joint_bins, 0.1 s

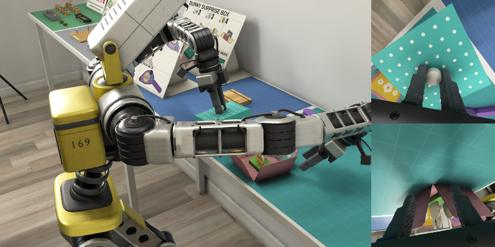R joints 92 24 -107 38 -42 107 56, 507 -191 45, -51 44 -74, -66 -75 0, 51. L joints 106 32 -84 122 99 -83 50, 349 31 137, 17 -21 -96, 67 74 -4, 20. Torso joints 339. Base. Camera -92 -1053 713, 26 84 -47, 95 -32 -5

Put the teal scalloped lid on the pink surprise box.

128 128 128 128 128 128 128 118 127 119 127 122 123 131 133 29 128 128 128 128
